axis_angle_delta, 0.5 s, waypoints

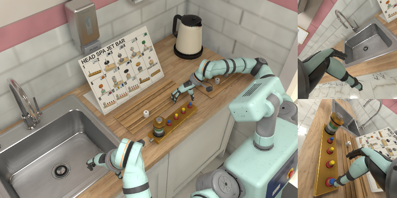R 506 -77 85, -1 0 -100, 62 79 -1, 78, tips 13 -7 104, 20 82 106, 5 86 105. L 356 478 272, 0 1 -100, -91 -42 -1, 81, tips 13 10 103, 18 -89 104, 3 -90 105. Base. Camera -88 690 1118, 50 -46 -73, -68 -73 -1

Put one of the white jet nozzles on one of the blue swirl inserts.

right position: 5.7 9.7 1.3; rotation: 0.43 -0.90 -0.13 0.2; gripper: 4.6; thumb: 0.0 1.8 0.0; index: 0.0 -1.3 0.0; middle: 0.0 -1.7 0.0
left position: 0.0 0.1 -0.1; rotation: -0.96 0.11 -0.25 0.1
base: 0.0 0.0 0.0
